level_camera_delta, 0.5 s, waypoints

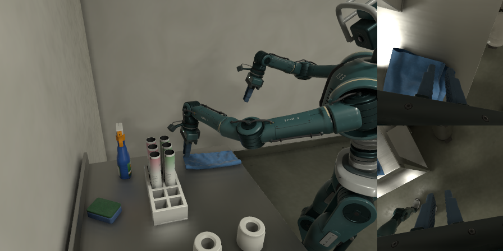R 290 486 1237, -27 96 -1, -1 0 100, 18. L -8 635 969, -11 99 -4, -25 1 97, 19. Camera 668, 0 46 89, 100 0 0

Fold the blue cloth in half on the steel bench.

R500500500 L498512500501500498500
